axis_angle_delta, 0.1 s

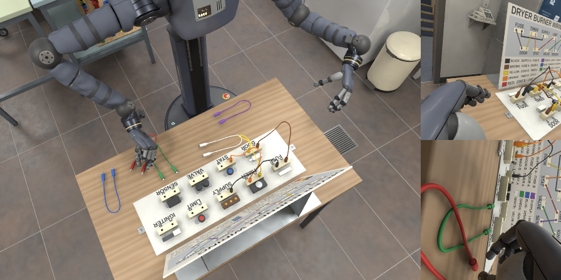R 385 -460 31, 53 -59 -61, 76 64 4, 9, tips 15 29 124, 15 64 126, 6 43 75, -10 40 66, -22 39 59. L 539 236 140, -15 -79 -59, -96 25 -9, 96, tips 15 12 123, 21 -106 124, 4 -106 125, -13 -107 122, -28 -104 102. Camera 941 -442 1131, -42 20 -89, 51 86 -4

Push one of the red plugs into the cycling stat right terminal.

right position: 0.0 -0.1 -0.2; rotation: -0.53 0.85 0.09 0.3; gripper: 0.9; thumb: 0.0 0.0 0.0; index: 0.0 0.0 0.0; middle: 0.0 0.0 0.0; ring: 0.0 0.0 0.0; little: 0.0 0.0 -0.1
left position: 0.0 0.0 0.0
